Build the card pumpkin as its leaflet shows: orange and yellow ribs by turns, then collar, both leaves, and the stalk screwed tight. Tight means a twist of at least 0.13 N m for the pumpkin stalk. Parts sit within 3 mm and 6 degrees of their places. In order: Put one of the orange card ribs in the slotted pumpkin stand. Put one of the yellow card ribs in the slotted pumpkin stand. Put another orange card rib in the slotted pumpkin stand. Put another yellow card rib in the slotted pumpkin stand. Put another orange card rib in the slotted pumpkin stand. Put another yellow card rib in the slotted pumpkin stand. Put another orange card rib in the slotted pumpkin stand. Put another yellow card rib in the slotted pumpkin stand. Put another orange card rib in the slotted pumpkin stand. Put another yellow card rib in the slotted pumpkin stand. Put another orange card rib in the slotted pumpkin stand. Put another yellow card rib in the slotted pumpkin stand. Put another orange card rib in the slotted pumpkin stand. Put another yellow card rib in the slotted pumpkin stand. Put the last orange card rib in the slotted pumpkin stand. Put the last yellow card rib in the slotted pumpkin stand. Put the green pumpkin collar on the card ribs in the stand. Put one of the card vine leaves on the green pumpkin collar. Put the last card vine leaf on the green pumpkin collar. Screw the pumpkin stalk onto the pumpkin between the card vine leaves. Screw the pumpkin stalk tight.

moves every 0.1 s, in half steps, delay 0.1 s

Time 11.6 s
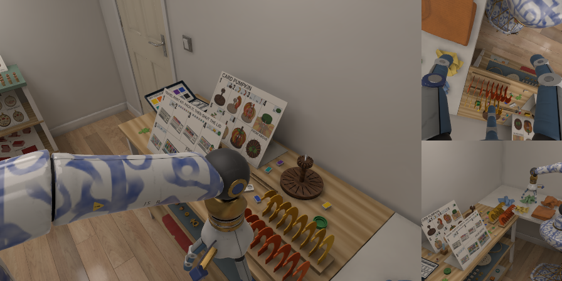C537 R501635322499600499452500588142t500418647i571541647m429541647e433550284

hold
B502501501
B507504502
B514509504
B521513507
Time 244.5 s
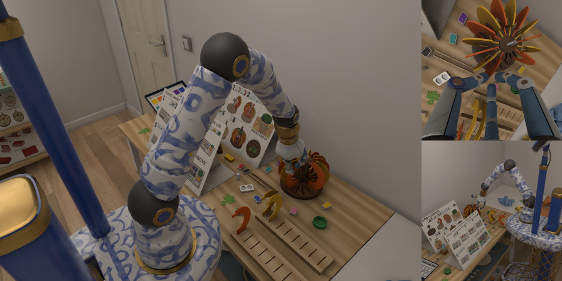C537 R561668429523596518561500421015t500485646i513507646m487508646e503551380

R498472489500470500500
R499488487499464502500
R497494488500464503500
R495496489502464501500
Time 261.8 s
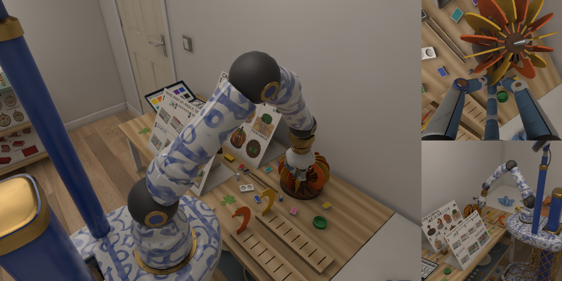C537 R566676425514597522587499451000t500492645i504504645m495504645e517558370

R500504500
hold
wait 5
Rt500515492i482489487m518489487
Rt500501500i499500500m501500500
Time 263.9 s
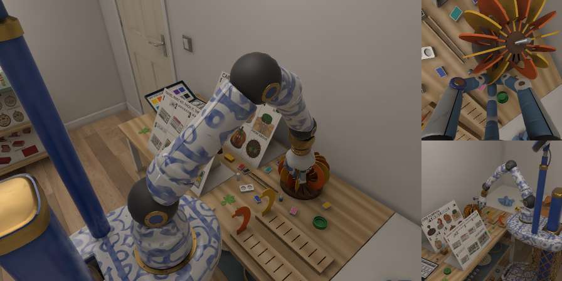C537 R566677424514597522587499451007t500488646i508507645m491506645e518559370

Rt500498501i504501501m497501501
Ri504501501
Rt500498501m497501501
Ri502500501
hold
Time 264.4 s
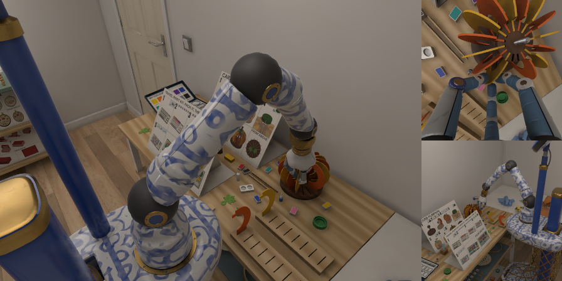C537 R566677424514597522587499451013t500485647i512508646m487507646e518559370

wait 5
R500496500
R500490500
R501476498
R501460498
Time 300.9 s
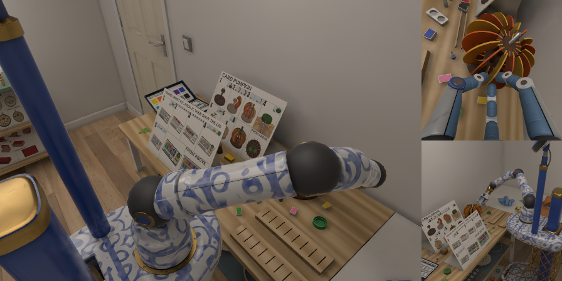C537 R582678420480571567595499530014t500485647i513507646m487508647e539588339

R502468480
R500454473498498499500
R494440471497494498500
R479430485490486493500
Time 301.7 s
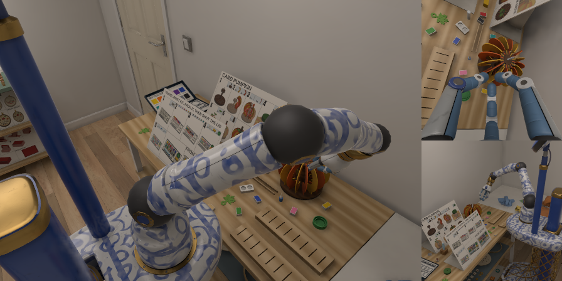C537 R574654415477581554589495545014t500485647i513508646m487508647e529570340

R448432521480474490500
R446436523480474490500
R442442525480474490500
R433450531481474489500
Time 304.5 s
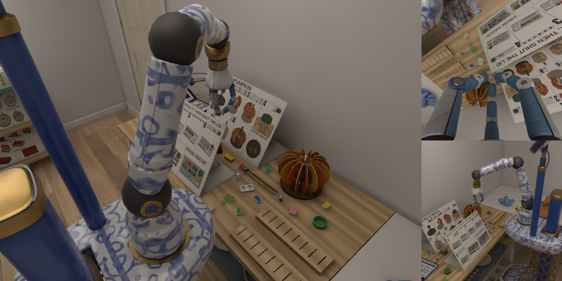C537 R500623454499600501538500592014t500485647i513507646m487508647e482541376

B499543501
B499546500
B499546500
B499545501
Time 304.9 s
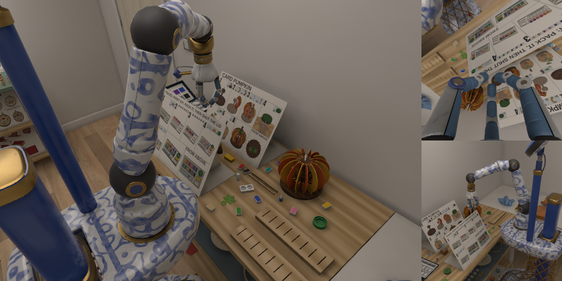C537 R487623470499600501538500592014t500485647i513507646m487508647e471541391

B499543501
B500540501
B500534501
B499527500
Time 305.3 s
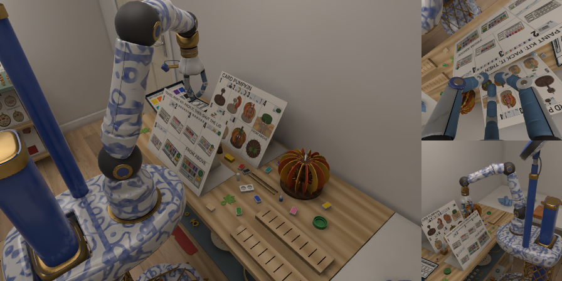C537 R476623485499600501538500593014t500485647i513507646m487508647e459541406

B499519500
B500511500
hold
hold
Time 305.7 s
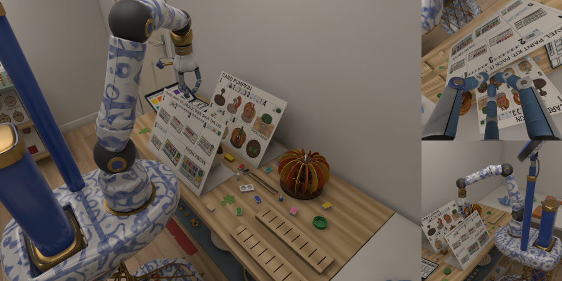C537 R471623490499600501538500593014t500485647i513507646m487508647e454541413

hold
hold
hold
hold
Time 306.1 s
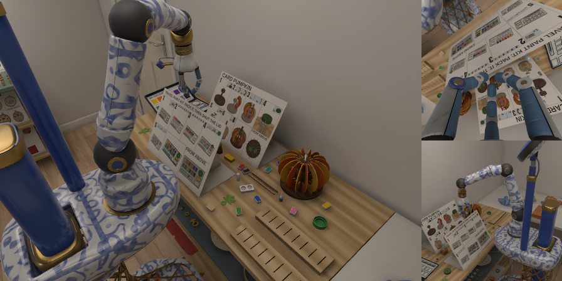C537 R472623490499600501538500593014t500485647i513507646m487508647e454541413

R491498509t500499500i502501500m499501500
R480498520t500493500i507504500m494503500
R468498534t500488500i511506500m489506500
R457498546t500483500i515508500m485508500
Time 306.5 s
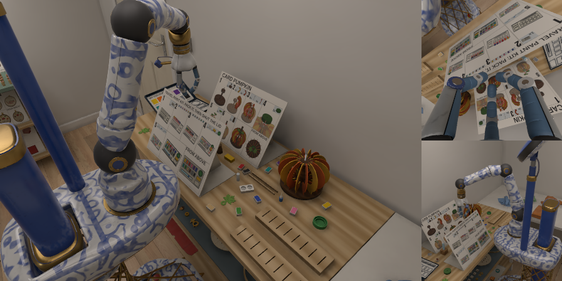C537 R469623493499600501538500593021t500481647i516509646m484509647e454541415

R447498560t500482500i516509500m484509500
R440500570t500484500i514508500m485509500
R434502574i510506500m490506500
R431506571
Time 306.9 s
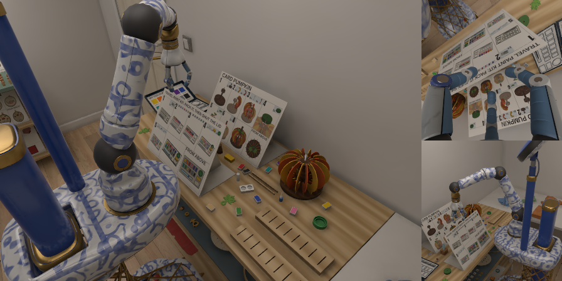C537 R456623507499600500538501593061t500461647i533519646m467519647e457545425

R432506570
R434504571
R434502568
R434502568e478544568
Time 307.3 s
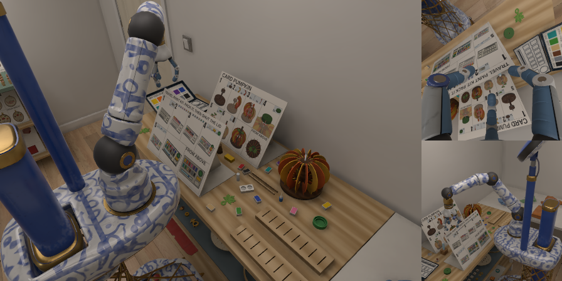C537 R441624522499600500538501593068t500458647i536521646m464521647e455553441

R434502568
R435508569
R436528568
R441550561
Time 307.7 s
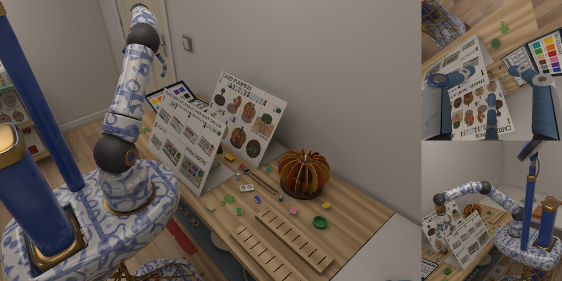C537 R427625537499600500538501593068t500458647i536521646m464521647e447564457

R454572546
R470586528
R485588511
R490582503
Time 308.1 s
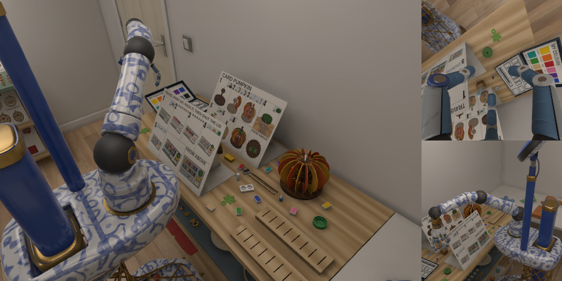C537 R417642546499600500538501593068t500458647i537521646m464521647e439576468

R494568501
R495556504e510520510
R496540505
R498526503
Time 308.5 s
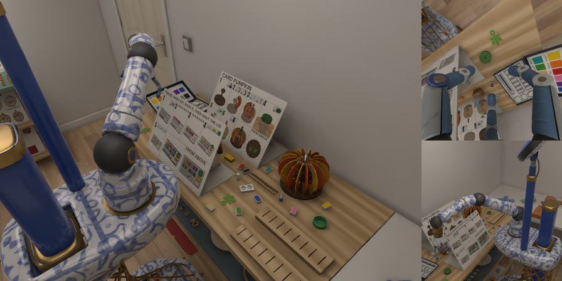C537 R416656547499600500538500593068t500458647i537521646m464521647e440581470

R497512500
hold
hold
R501498498500502500500
hold
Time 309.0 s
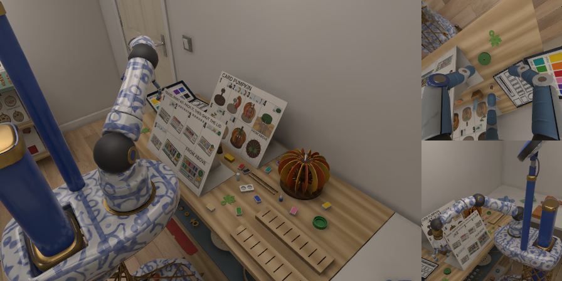C537 R416659547499600501538500593068t500458647i537521646m464521647e440582471

R500500500
hold
hold
hold
R502510497
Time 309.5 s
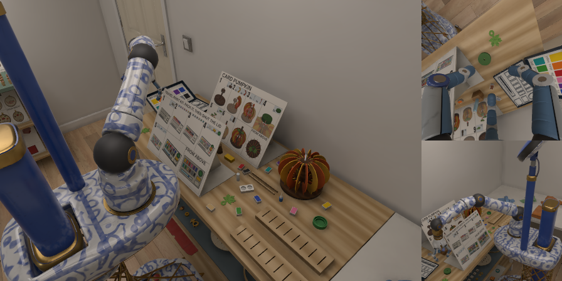C537 R416659547499600500539500592068t500458647i537521646m464521647e440582471

R506522492
R508540489
R511554485
R514570481
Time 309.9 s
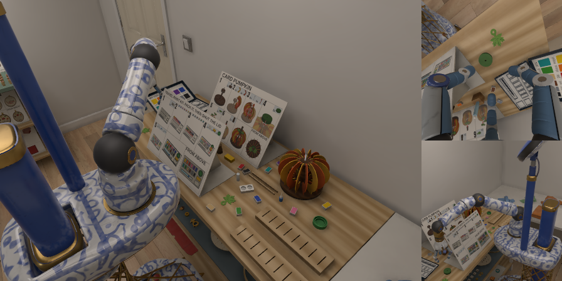C537 R417666545499600500538500592068t500458647i537521646m464521647e442583471

R515582479
R512582484
R510574490
R507562493e511530508
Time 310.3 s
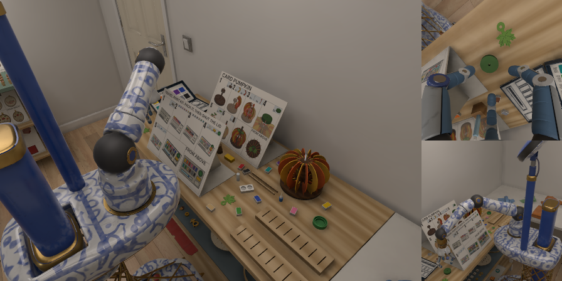C537 R420683541499600500539500592068t500458647i537521646m464521647e445587472

R506550495
R502532497
R500518497
R501508498
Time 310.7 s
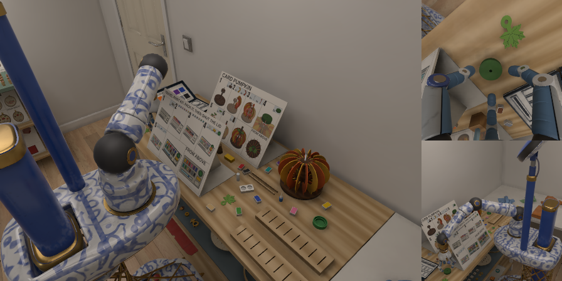C537 R420693540499600500539500592068t500458647i537521646m464521647e446592474

hold
hold
hold
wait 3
R497508498
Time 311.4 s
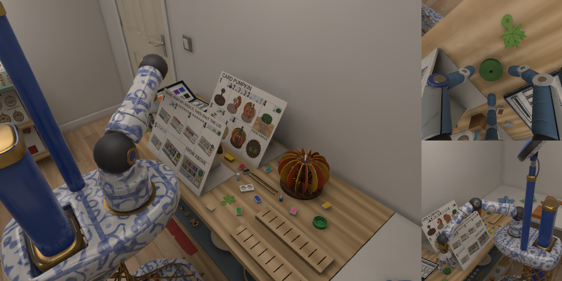C537 R421693540499600500539500592068t500458647i537521646m464521647e446593474

R495518496
R495524496
R498528496
R501526498
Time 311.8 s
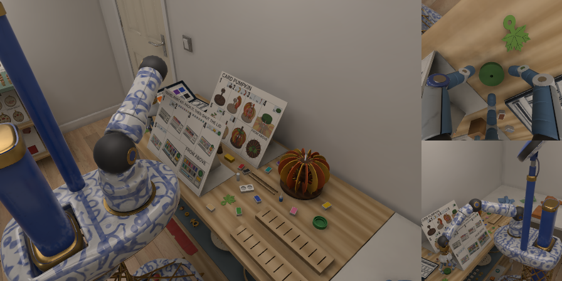C537 R420698540499600500539500592068t500458647i537521646m464521647e446594474

R502520501
R499512502
hold
R500502500
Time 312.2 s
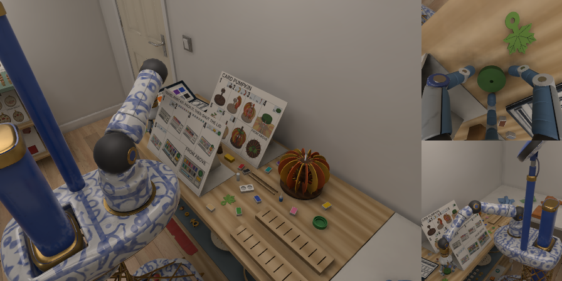C537 R420702540499600500539500592068t500458647i537521646m464521647e445597475

hold
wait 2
Rt500506500i496498500m504498500
hold
Rt500506500i496498500m504498500
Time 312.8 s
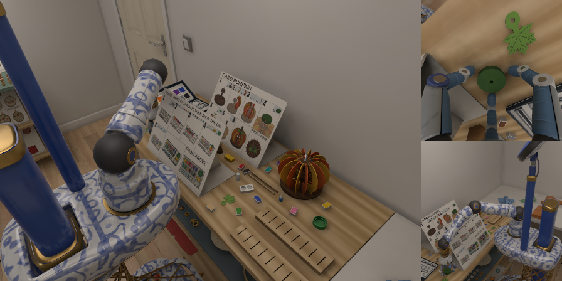C537 R420702540499600501539500592067t500459647i536521646m464521647e445597475

Rt500506500i496498500m504497500
Rt500506500i496498500m504497500
Rt500506500i496498500m504497500
Rt500506500i496497500m505498500
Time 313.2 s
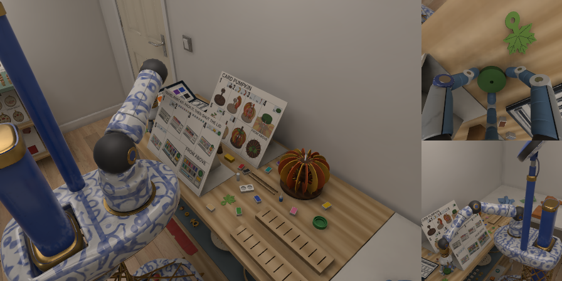C537 R420702540499600501539500592054t500467647i531518646m469518647e445597475

Rt500506500i496497500m505498500
Rt500502500i499499500m501500500
Rt500506498i493496498m507495498
Rt500511495i486492495m513491494
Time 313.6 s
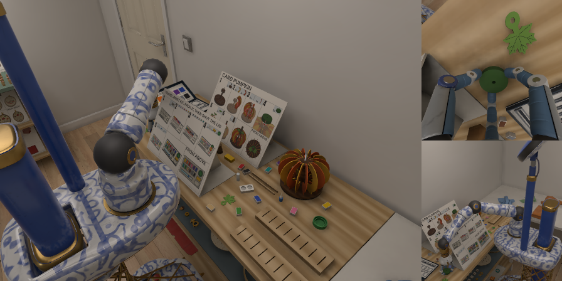C537 R420702540499600501539500592048t500471648i529517647m471517647e445597475

Rt500514494i482490493m518489492
Rm517490493
R500496500
R500492500
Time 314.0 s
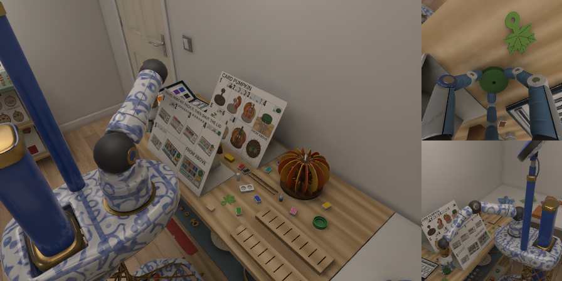C537 R420702540499600500539500592045t500472646i528517646m473516646e445597475

R500480500
R499464502
R496448505
R493432510
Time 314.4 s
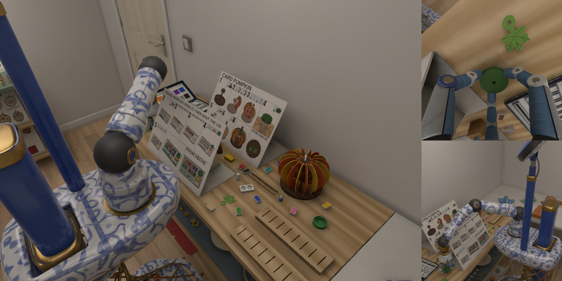C537 R420696540499600501539500592045t500472646i528517646m473516646e445595475

R490418510
R490408510e498466486
R495404511
R499400514
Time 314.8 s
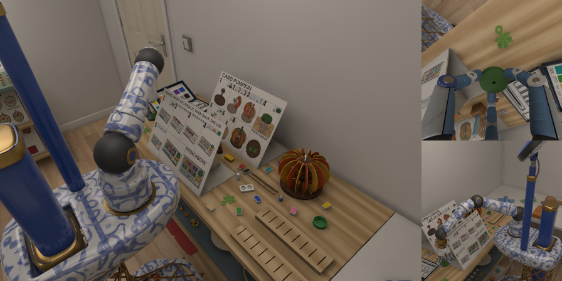C537 R418677543499600501538500592045t500472646i528517646m473516646e444587472

R500400510
R500404503
R502406501
R505404504
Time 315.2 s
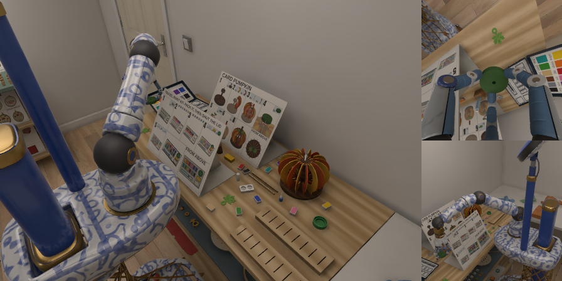C537 R418655544499600501539500592045t500472646i528517646m473516646e443579469

R512404504
R517406500
R529410494
R545420483e518478481
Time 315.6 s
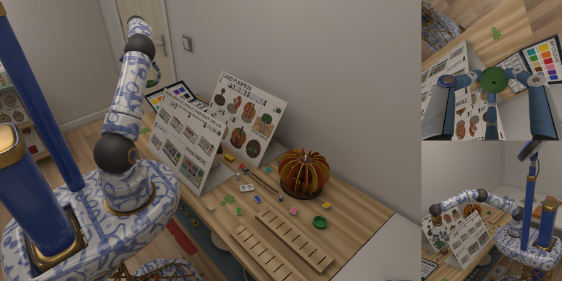C537 R421634545499600501538500592045t500472646i528517646m473516646e440574466

R559438469
R570464457
R576482449
R579496441t500512496i482491493
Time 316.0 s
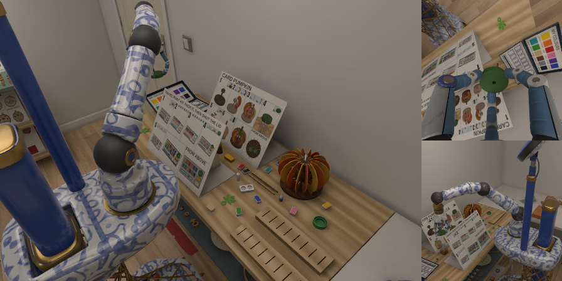C537 R435623537499600501539499592045t500472646i528517646m472516646e447566459

R581502440
R578502443
R577504445
R583504444e536480447
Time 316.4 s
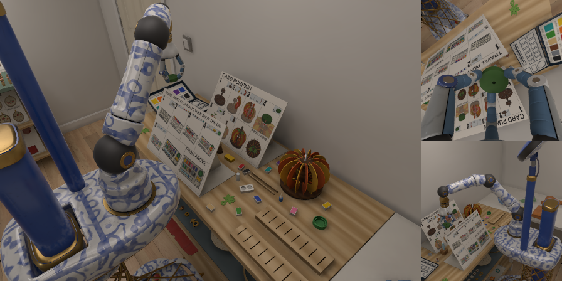C537 R452623525499600501538499592045t500472646i528517646m472515646e457557445

R585504443
R585502443
R584500442
R583500439
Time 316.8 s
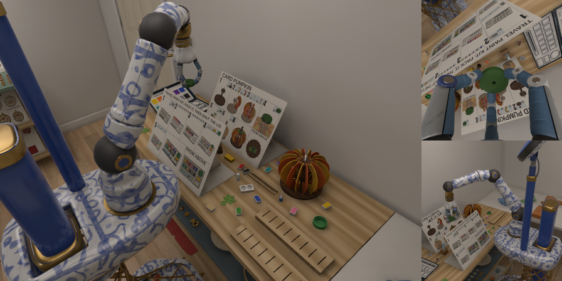C537 R471624512499600501538499592045t500472646i528517646m472515646e464552433

R581502443m518492493
R580508447
R579508446e523500465
R578506443
